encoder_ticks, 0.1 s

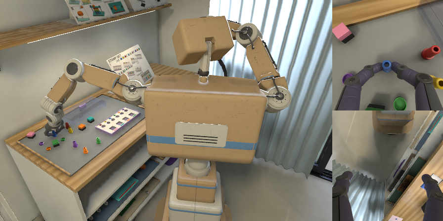R joints 139 -15 -121 57 -85 60 61, 406 -52 1080, 0 0 -100, 0 100 0, 126, tips 0 -74 146, 0 74 147. L joints 135 66 102 85 49 -16 -109, 122 805 812, 37 47 -80, 77 -64 -2, 11, tips 0 13 145, 0 -14 146. Torso joints 434. Base. Camera -800 24 1600, 83 13 -54, 14 -99 -2
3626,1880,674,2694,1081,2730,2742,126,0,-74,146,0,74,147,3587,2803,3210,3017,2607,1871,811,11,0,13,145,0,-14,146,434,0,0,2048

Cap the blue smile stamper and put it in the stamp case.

3627,1876,671,2690,1082,2734,2741,126,0,-74,146,0,74,147,3585,2810,3218,3011,2600,1875,811,0,0,-2,139,0,8,136,434,0,0,2048
